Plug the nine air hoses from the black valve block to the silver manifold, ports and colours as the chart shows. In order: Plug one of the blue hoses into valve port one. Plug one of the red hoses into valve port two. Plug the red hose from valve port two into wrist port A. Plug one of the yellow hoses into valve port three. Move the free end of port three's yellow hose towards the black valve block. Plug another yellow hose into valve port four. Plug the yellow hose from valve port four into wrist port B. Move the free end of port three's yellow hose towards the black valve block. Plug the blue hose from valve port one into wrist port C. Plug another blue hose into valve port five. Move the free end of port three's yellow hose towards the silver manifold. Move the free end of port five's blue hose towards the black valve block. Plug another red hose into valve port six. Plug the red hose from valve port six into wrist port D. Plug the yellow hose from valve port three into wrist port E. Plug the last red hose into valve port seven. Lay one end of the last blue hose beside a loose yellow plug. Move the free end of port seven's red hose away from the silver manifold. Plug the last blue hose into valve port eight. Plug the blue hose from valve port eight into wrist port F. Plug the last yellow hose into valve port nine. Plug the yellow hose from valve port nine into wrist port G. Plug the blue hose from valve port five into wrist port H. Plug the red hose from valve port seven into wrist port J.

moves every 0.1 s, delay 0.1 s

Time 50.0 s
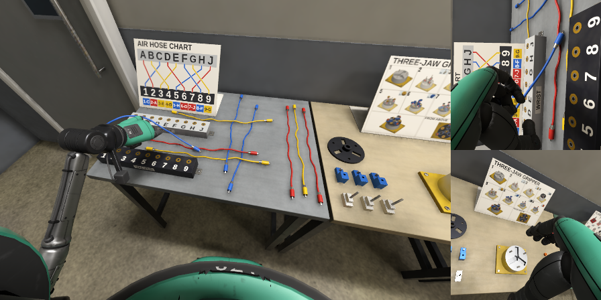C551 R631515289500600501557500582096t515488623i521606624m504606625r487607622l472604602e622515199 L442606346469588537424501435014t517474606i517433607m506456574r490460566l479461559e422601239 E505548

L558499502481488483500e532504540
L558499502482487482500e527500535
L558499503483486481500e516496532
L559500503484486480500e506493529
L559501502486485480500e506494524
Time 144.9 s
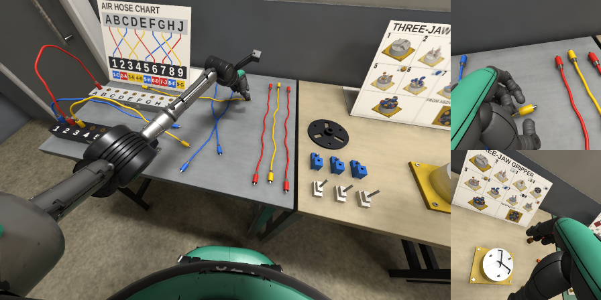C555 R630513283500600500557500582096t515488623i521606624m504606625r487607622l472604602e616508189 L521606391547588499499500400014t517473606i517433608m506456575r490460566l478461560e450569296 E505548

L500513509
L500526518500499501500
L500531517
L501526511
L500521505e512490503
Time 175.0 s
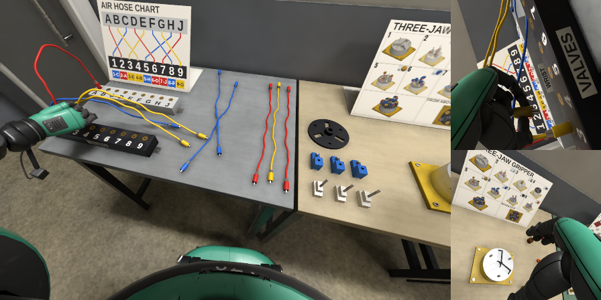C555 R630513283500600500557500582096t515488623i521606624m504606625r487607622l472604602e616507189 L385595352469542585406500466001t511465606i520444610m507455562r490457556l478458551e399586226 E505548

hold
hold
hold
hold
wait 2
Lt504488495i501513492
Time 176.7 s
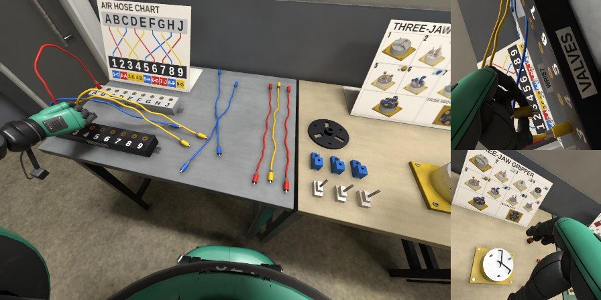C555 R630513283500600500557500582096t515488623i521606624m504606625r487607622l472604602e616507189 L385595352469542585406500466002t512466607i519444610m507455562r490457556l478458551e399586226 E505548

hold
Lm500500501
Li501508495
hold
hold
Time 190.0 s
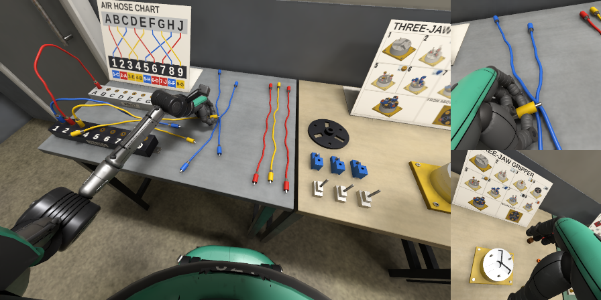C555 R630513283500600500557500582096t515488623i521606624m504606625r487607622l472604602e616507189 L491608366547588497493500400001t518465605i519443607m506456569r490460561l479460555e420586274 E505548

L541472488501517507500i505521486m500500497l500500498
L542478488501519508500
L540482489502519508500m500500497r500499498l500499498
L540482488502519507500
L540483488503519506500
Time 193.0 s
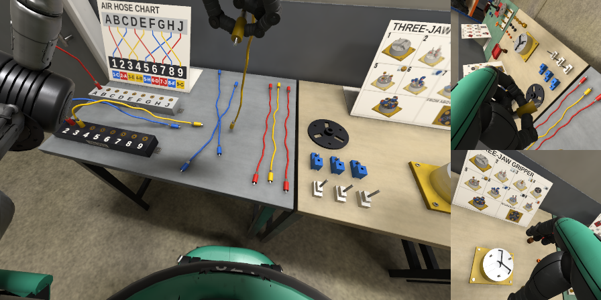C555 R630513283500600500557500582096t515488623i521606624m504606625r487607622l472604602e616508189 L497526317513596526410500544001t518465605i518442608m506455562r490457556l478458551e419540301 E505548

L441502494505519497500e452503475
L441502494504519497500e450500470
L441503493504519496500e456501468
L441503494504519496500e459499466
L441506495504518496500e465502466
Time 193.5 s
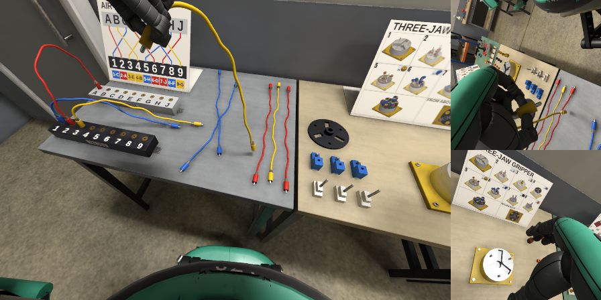C555 R630513283500600500557500582096t515488623i521606624m504606625r487607622l472604602e616508189 L469527314529592528430500571001t518465605i518442608m506455562r490457556l478458551e396541286 E505548

L441511497503517496500e473507469
L446521499503514495500e478514468
L451532503502509495500
L460542506502503496500
L468548509502499497500
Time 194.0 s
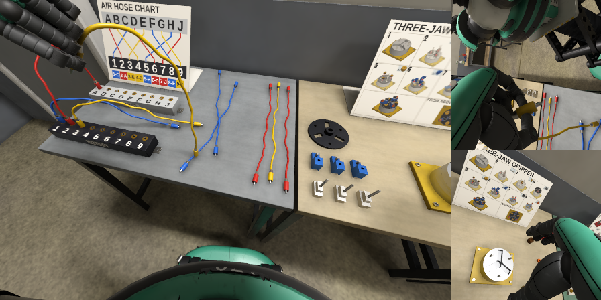C555 R630513283499600500557500582096t515488623i521606624m504606625r487607622l472604602e616508189 L445536313542587526446501584001t518465605i518442608m506455562r490457556l478458551e383547268 E505548

L474552511503496497500
L476552513503495497500e486501462
L475548515503491496500e490503466
L473541517504487495500e497515472
L473533516505484495500
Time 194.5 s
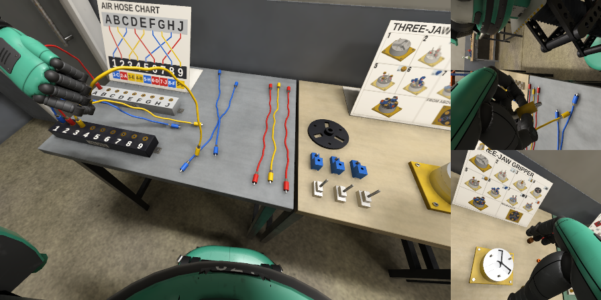C554 R630513283499600500557500582096t515488623i521606624m504606625r487607622l472604602e616508189 L431562321545581537436501577001t518465605i518442608m506455562r490457556l478458551e377550250 E505548

L475525514505482495500
L478518512505481495500
L479514512506481496500
L479511511506481497500
L479510512506481497500
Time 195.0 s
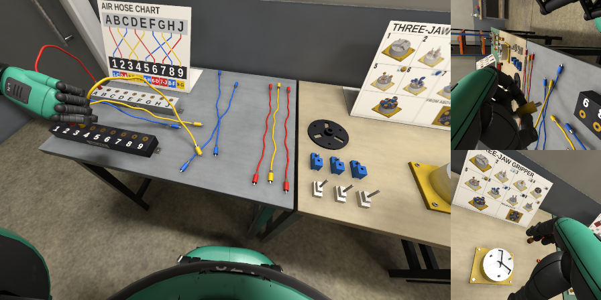C554 R630513283500600500557500582096t515488623i521606624m504606625r487607622l472604602e616508189 L420571328538574556417500555001t518465605i518442608m506455562r490457556l478458551e382565240 E505548

L480509512506481497500
L480509512507481497500t502480488i505522484l500500499
L480508512507481498500
L479508512507481498500
L485505508505486499500
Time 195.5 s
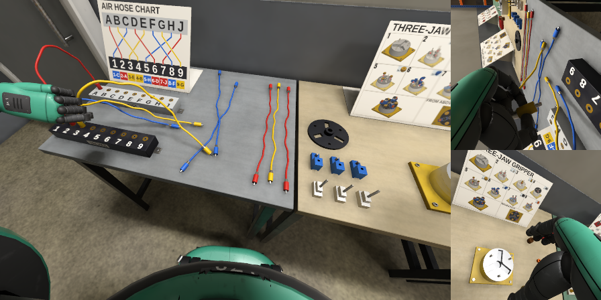C554 R630513283500600500557500582096t515488623i521606624m504606625r487607622l472604602e616508189 L408576335517564575403500522001t517465605i519442608m506455562r490457556l478458551e388575233 E505548

L493502503
L499500501
hold
hold
hold
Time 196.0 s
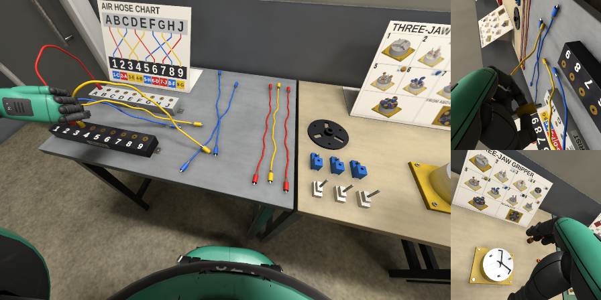C554 R630513283500600500557500582096t515488623i521606624m504606625r487607622l472604602e616508189 L406577336513562577401500517001t517465605i519442608m506455562r490457556l478458550e389577232 E505548

hold
hold
hold
hold
L492503505503492500500e503504493
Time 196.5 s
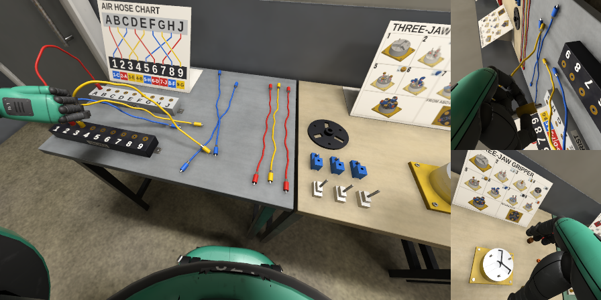C554 R630513283500600500557500582096t515488623i521606624m504606625r487607622l472604602e616508189 L406577336513562577401500517001t517465605i519442608m506455562r490457556l478458550e389576232 E505548

L484507509506485499500e508510488
L479510512507481499500
L479509512508481500500
L479510514508481501500
L478513515507481501500
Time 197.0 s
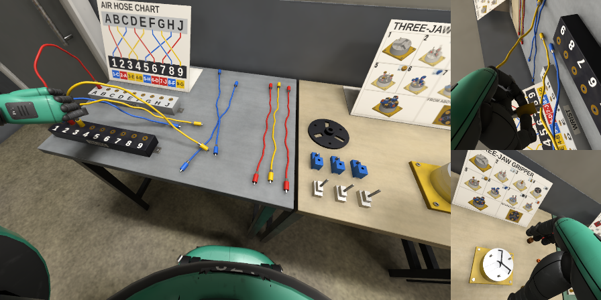C555 R630512283500600500557500582096t515488623i521606624m504606625r487607622l472604602e616507189 L395580342490553584401500488001t516465605i519443608m506455562r490457556l478458550e394582226 E505548

L477521518506482502500
L476527521506484502500t504478487i505522485
L482531520504489501500
L490529517
L496519510501498501500
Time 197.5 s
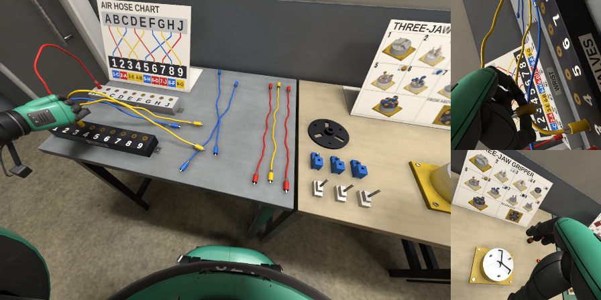C555 R630513283500600500557500582096t515488623i521606624m504606625r487607622l472604602e616507189 L385591350470546583406500466001t516465605i518442608m506455562r490457556l478458550e400587228 E505548

hold
hold
L501500499
hold
hold
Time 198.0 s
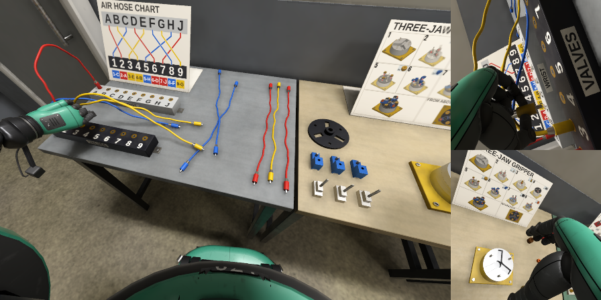C555 R630513283500600500557500582096t515488623i521606624m504606625r487607622l472604602e616507189 L385595352469545583406499465001t516465605i518442608m506455562r490457556l478458550e400588228 E505548

hold
hold
L499505500505500497500
L499510501510500495500
L499514501513500494500
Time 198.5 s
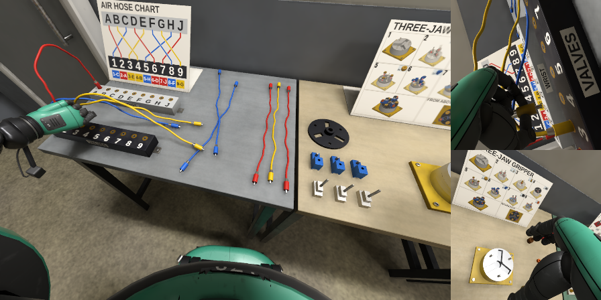C555 R630513283500600500557500582096t515488623i521606624m504606625r487607622l472604602e616507189 L384596352470543585406503465001t516465605i518442608m506455562r490457556l478458550e404590228 E505548

L499511501513500495500
L500507501509500497500
hold
hold
hold
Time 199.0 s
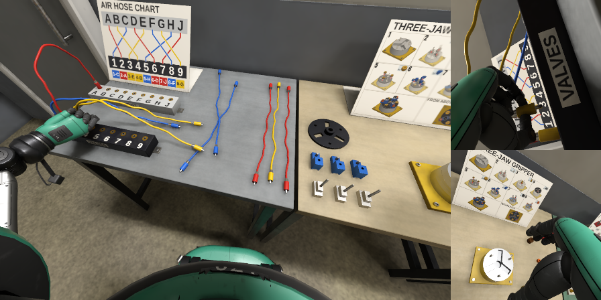C555 R630512283500600500557500582096t515488623i521606624m504606625r487607622l472604602e616507189 L384599353472531591407513467001t516465605i518442608m506455562r490457556l478458550e410594229 E505548

hold
hold
hold
L500504500
L499507500499500500500
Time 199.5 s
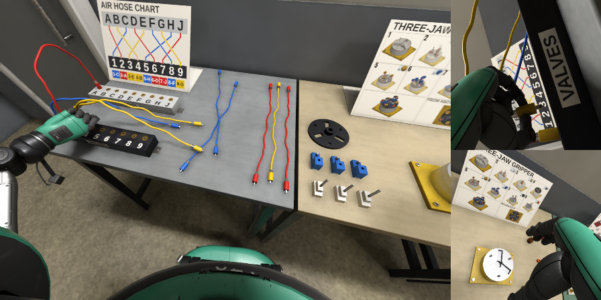C555 R630513283500600500557500582096t515488623i521606624m504606625r487607622l472604602e616507189 L384600353472532591407513467001t516465605i518442608m506455562r490457556l478458550e410594229 E505548

L500508500
L500506500
L500506500
L500505500
L500505500
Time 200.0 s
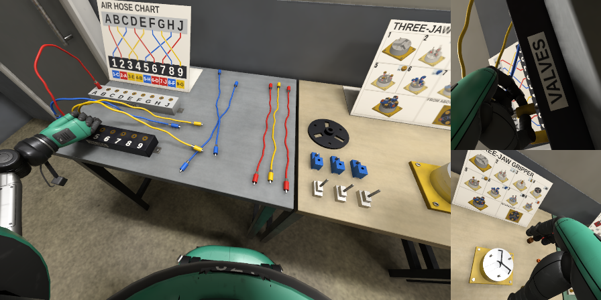C555 R630513283500600500557500582096t515488623i521606624m504606625r487607622l472604602e616507189 L384603353472532591407513467001t515465605i518442608m506455562r490457556l478458550e411595229 E505548

L499504500
hold
hold
L499506500
L498509500
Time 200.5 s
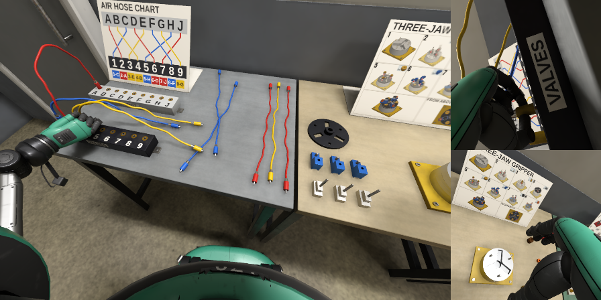C555 R630513283500600500557500582096t515488623i521606624m504606625r487607622l472604602e615507189 L384603353472532591407513467001t515465605i518442608m506455562r490457556l478458550e411595229 E505548

L498511500
L497512501
L497512501
L496513501
L495513500
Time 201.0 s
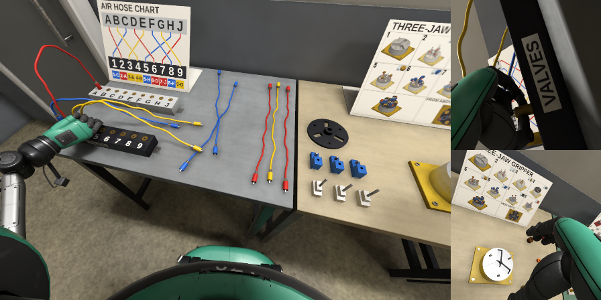C554 R630513283499600500557500582096t515488623i521606624m504606625r487607622l472604602e615507190 L384605354472532591407513467000t514464604i518442608m506455562r490457556l478458550e411595230 E505548

hold
L495509500
L495509499
hold
hold
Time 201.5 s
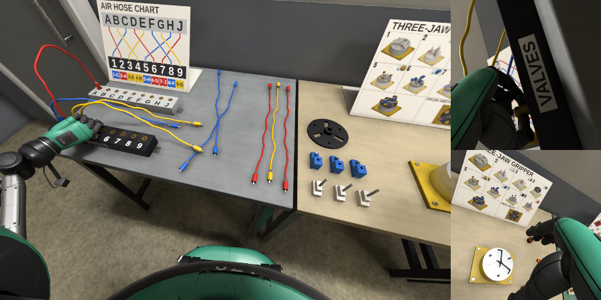C554 R630513283499600500557500582096t515488623i521606624m504606625r487607622l472604602e615507190 L383605353472532591407513467000t514463604i518441608m506455562r490457556l478458550e411595230 E505548

hold
hold
L498505500
L500501500
L500499500
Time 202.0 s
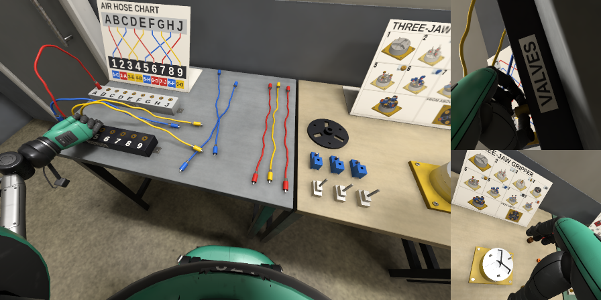C555 R630513283499600500557500582096t515488623i521606624m504606625r487607622l472604602e615507189 L384605353472532590407513466000t515464605i518442608m506455562r490457556l478458550e411595230 E505548

L500497500
L499497500500500500500
hold
hold
L500498500
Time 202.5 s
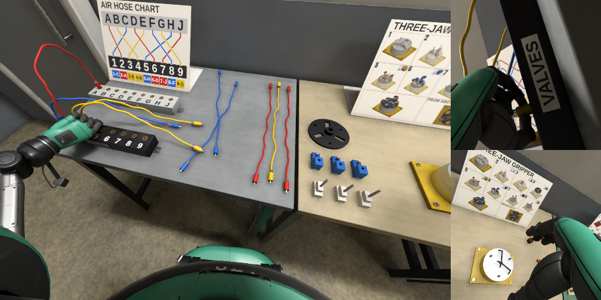C555 R630512283500600500557500582096t515488623i521606624m504606625r487607622l472604602e616507189 L384604353472532590407513467001t516464605i518442608m506455562r490457556l478458550e412595229 E505548

hold
L500499500t504481489i505521486m500500501r500501501l500500501
L500500500t502491495i502510493m500501505r500502503
L500501500t502504500i500496498m500501506r500501505l501502505
Lt501508501i499491499m500502508r500502506l501502508
Lt501509503i499491500m500500507
Lt500507502i499492501m500500506r500500503
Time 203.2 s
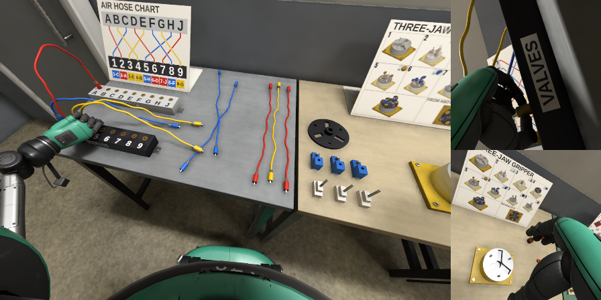C555 R630512283500600500557500582096t515488623i521606624m504606625r487607622l472604602e616507189 L384604353472532590407513467008t517470605i518436607m506457570r490459561l478461557e412595229 E505548

L502499495t500502500i500498500r500500503
L504497488r500500503
L506493484i500502500
L506489483r500500502
L505486485
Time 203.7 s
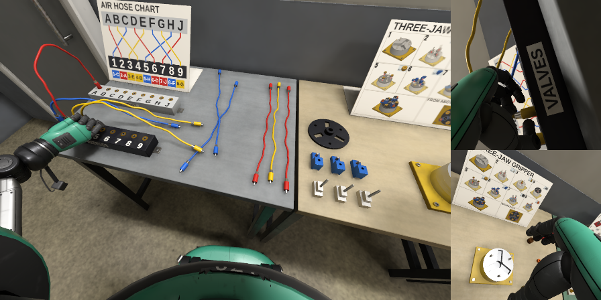C555 R630512283500600500557500582096t515488623i521606624m504606625r487607622l472604602e616507189 L386602348472533590407513466014t517473606i517433608m506457574r490460566l478460559e413595224 E505548

L504484487
L504483488
L504482488
L512483490494499498500
L526483493485495495500
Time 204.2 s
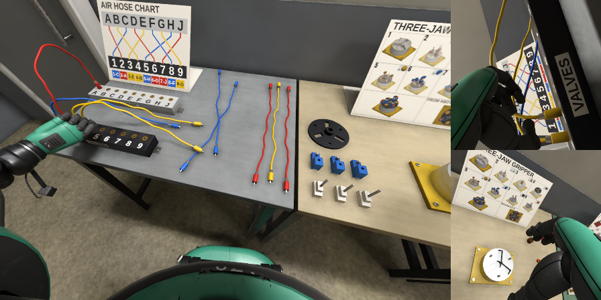C555 R630513283500600500557500582096t515488623i521606624m504606625r487607622l472604602e616507189 L388594342472533590407513466013t517473606i517433608m506457574r490459566l478460559e412593217 E505548

L537483495478493493500
L542484495475491491500
L542485495475490490500
L542488495475490489500
L543492495476490488500
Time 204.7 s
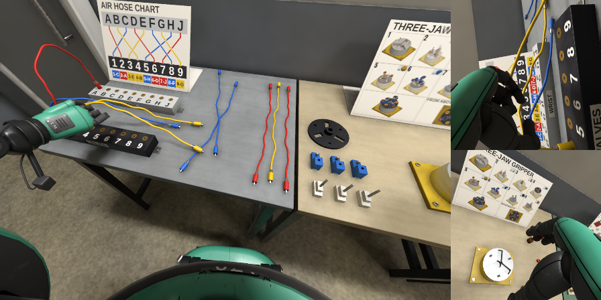C555 R630513283500600500557500582096t515488623i521606624m504606625r487607622l472604602e616507189 L409588338469571563415508448013t517473606i517433608m506457574r490459566l478460559e400586221 E505548

L543495495476490486500
L544497494477489485500e492495540
L544498494478490485500e497497540
L545499494479490484500e502499539
L545500494479490483500e507501537
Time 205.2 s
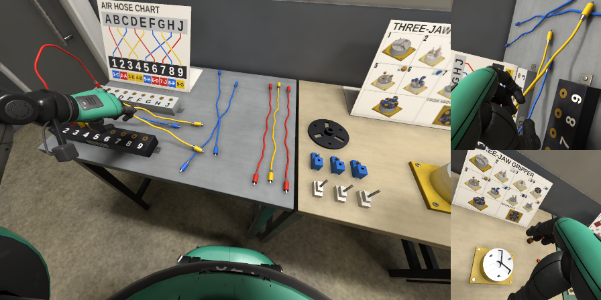C555 R630513283500600500557500582096t515488623i521606624m504606625r487607622l472604602e616507189 L432588334481595525428504431013t517473606i517433608m506457574r490459566l478460559e396584240 E505548

L546500494480490482500e513505533
L546500494481490481500e519508528
L547502494482490480500e523512521
L547504494483489479500e527515514
L545513493484489479500
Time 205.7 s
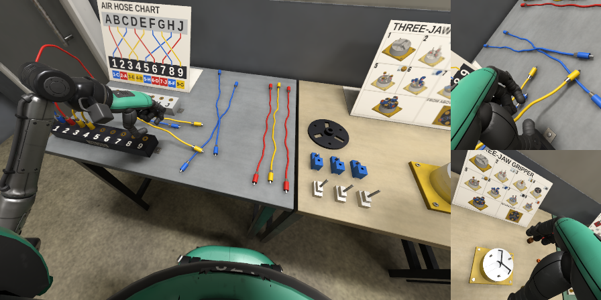C555 R630513283500600500557500582096t515488623i521606624m504606625r487607622l472604602e616508189 L454589330508600495440501420013t517473606i517433608m506457574r490459566l478460559e406589253 E505548

L541524494485489478500
L534533495489490481500
L526536496493493487500
L516529497497496493500
L507515499499498497500
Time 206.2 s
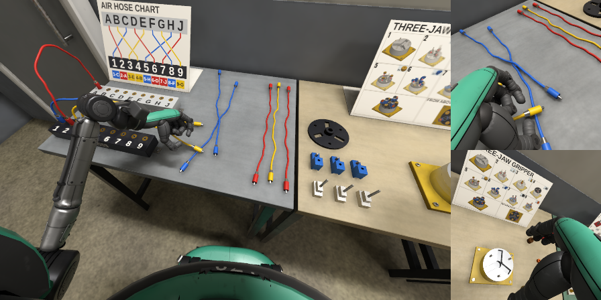C555 R630513283500600500557500582096t515488623i521606624m504606625r487607622l472604602e616508189 L473602327539590479454499411013t517473606i517433608m506457574r490459566l478460559e417597245 E505548

hold
hold
hold
L502505504502498505500
L505511508505496510500
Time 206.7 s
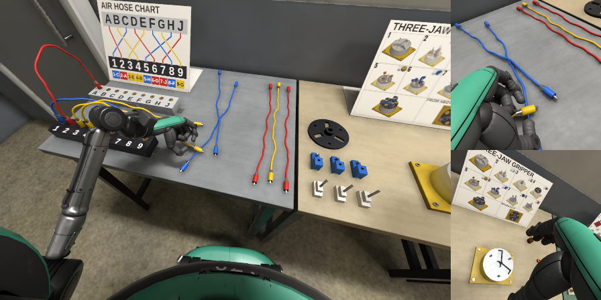C555 R630513283500600500557500582096t515488623i521606624m504606625r487607622l472604602e616508189 L474605328537591481457499410013t517473606i517433608m506457574r490459566l478460559e417597244 E505548

L507515510506494513500
L506515509506494513500
L505517508505495512500
L504518506504496509500
L502518503
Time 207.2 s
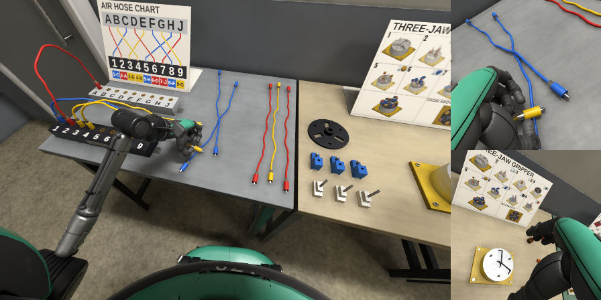C555 R630513283500600500557500582096t515488623i521606624m504606625r487607622l472604602e616508189 L476613332521597491464499407013t517473606i517433608m506457574r490459566l478460559e419598245 E505548

L501515501
L500509500
L500504500
hold
hold
